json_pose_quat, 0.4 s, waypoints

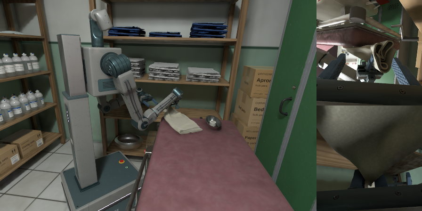R 575 -73 712, 12 65 -75, -98 18 -1, 15. L 531 82 704, 7 -94 -34, 100 8 0, 90. Camera -334 -1102 1199, 59 74 -33, 79 -61 2
{"right": {"position": [0.575, -0.073, 0.712], "rotation": [0.271, -0.602, 0.717, 0.222], "gripper": 0.015}, "left": {"position": [0.531, 0.082, 0.704], "rotation": [0.420, 0.555, 0.603, -0.390], "gripper": 0.090}}

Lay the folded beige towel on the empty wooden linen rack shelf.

{"right": {"rotation": [0.268, -0.604, 0.719, 0.216], "gripper": 0.008}, "left": {"position": [0.596, 0.041, 0.705], "rotation": [0.371, 0.626, 0.528, -0.437], "gripper": 0.093}}
